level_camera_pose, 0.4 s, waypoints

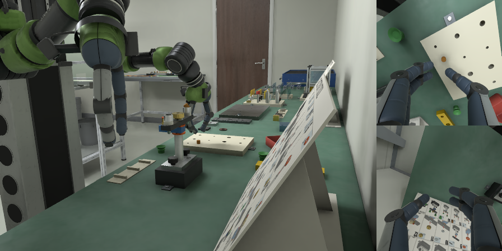R -113 101 423, 0 100 0, -12 0 99, 38, tips 0 -28 145, 12 27 147, -12 27 147. L 26 237 981, -3 100 -3, 82 4 57, 23, tips 0 20 146, 12 -19 146, -12 -20 146. Base. Camera 313, -1 23 97, 100 3 0
R472525356500600500488500599038t500500500i500500500m500500500 L506559495497600497582504557023t500500500i500500500m500500500 B500500500

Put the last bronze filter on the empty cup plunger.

Rt500500501 L507565499497600498580504560023
